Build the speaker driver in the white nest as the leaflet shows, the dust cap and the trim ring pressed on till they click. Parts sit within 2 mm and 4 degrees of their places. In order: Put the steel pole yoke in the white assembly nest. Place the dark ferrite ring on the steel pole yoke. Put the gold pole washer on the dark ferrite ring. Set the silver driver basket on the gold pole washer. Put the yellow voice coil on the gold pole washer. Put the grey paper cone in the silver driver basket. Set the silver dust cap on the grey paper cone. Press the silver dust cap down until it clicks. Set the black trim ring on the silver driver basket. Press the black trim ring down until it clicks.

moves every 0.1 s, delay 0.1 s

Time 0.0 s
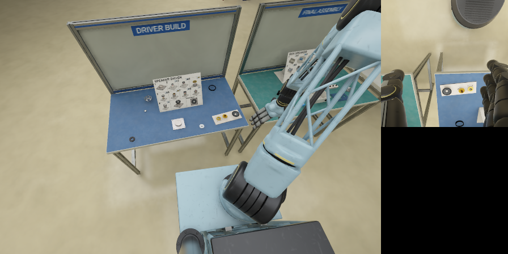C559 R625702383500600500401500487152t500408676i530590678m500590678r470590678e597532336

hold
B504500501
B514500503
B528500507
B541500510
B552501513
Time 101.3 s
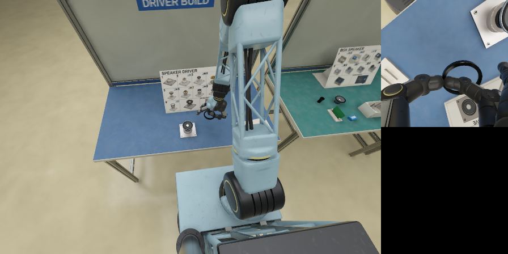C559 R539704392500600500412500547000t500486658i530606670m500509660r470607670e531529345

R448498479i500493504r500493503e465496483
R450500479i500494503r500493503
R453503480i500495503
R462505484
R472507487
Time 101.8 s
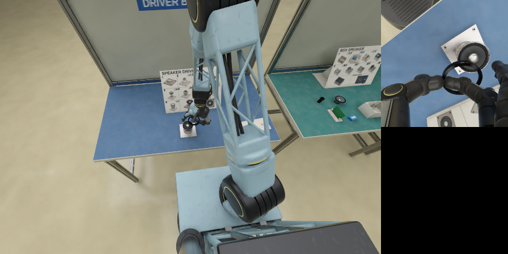C559 R513704381500600500412500547000t500486658i530597675m500509660r470597675e515527338

R484510492t500503498m500494496r500499501
R493512496t500502499i500503499m500496498r500503499
R499508499i500508496r500507497
R501503500i500510495r500510495
Ri500509495r500510495
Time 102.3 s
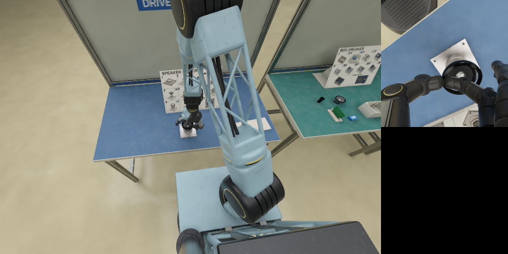C559 R505709377500600500412500547000t500486658i530598675m500509660r470598675e509530338

Ri500507496r500507496
R500500501
R500502502501501500500i500503498r500503498
R501503503503501500500
R501504503503500500500
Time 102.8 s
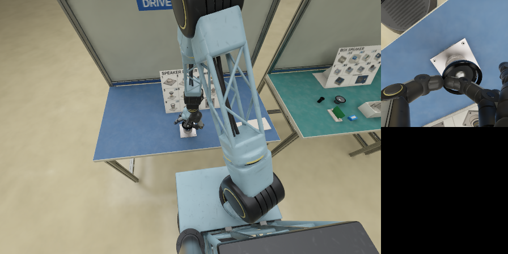C559 R505709378500600500412500547000t500486658i530608669m500509660r470608669e509530339

R501504503
R500505501
R500506501
R501506500
R501504500
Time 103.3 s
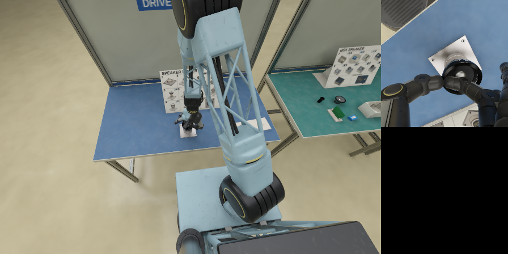C559 R505711379500600503412499547000t500486658i530609669m500508660r470610668e509532341

R500500500
Ri500499501r500499501
Ri500498501m500496498r500498501
Rr500497502
hold
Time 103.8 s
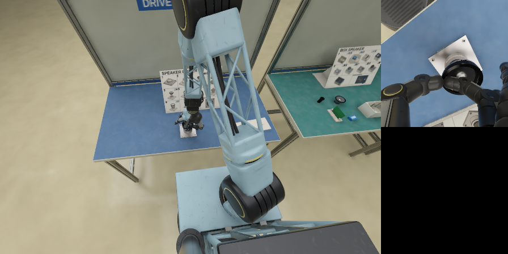C559 R505712379500600503412498547000t500486658i530609669m500508660r470609669e509532342

Ri500499501r500498501
Rm500497498
Rt500501499m500499499r500500499
Rt500499500i500500499m500501500r500502499
Ri500500499r500502499
Rt500498500m500501500
Rt500496500i500509494m500506500r500508495
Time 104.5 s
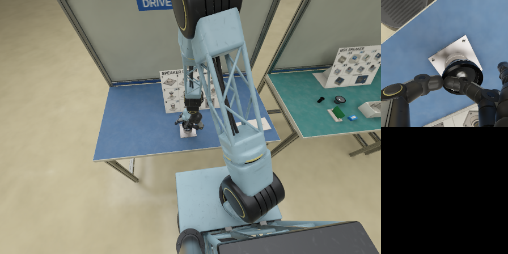C559 R505712379500600503412498547000t500486658i530606670m500509660r470608669e509532342

Rt500496500i500513491m500507500r500512491
Ri500514490r500513490
Rt500499500i500510492m500503500r500510492
Ri500506496
R500499500i500504497
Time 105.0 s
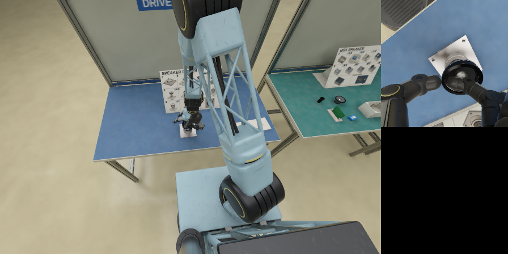C559 R505712379500600503412498547010t500482658i530620660m500515660r470621660e509532342

R500496500r500501499
R499493500t500499500m500501500r500501499
R495493502t500496500i500503497m500505500
R490495505499500500500t500492500m500508500
R485497508498500500500t500489500m500511500
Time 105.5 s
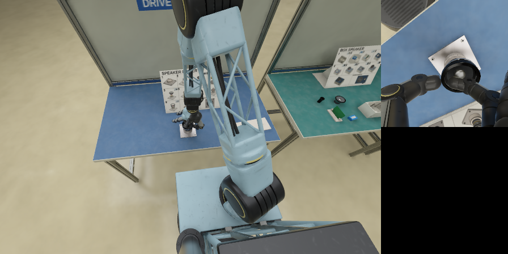C559 R504710379500600503412498547012t500481658i530621660m500517660r470624657e509531340

R483499509498500500500t500488500m500511500
R487501506t500488500m500512500
R492503504499500500500m500508500
R498504501
R500505501
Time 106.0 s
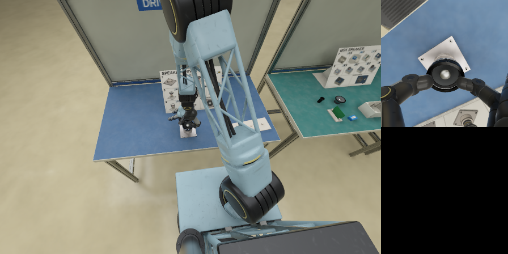C559 R498709382500600500412500547042t500467658i530622659m500532660r470624657e504533339

R500505500
R500505500
R500505500
R500506500t500499501m500501501
R499506500
